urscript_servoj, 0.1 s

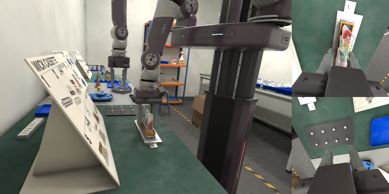R joints 15 57 6 119 -7 -2 -75, 368 -270 141, 0 1 -100, 93 -38 0, 44. L joints -33 58 48 60 -2 14 -78, 383 -17 43, 1 0 -100, -93 38 0, 40. Torso joints 888. Base. Camera 746 456 284, -58 -78 -24, -81 59 6
servoj([0.2608, 1.0015, 0.1029, 2.0730, -0.1295, -0.0369, -1.3171]) # right
rq_move(136) # right
servoj([-0.5725, 1.0061, 0.8330, 1.0490, -0.0275, 0.2475, -1.3606]) # left
rq_move(147) # left
set_torso([0.888])
set_base([0.000, 0.000, 0.0000])

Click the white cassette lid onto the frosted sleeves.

servoj([0.2608, 1.0013, 0.1027, 2.0738, -0.1302, -0.0375, -1.3165]) # right
servoj([-0.5729, 0.9134, 0.8498, 1.1153, -0.0265, 0.2589, -1.3612]) # left
